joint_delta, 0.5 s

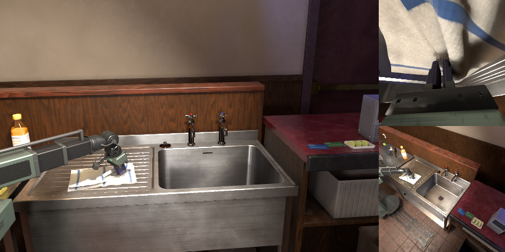R joints 49 94 95 3 -72 -2, 482 -477 305, 24 -19 -95, 72 69 4, 8. Torso joints 627. Base. Camera -963 -677 966, 95 -8 -30, -9 -100 -1

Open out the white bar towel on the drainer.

R502472472539679411531
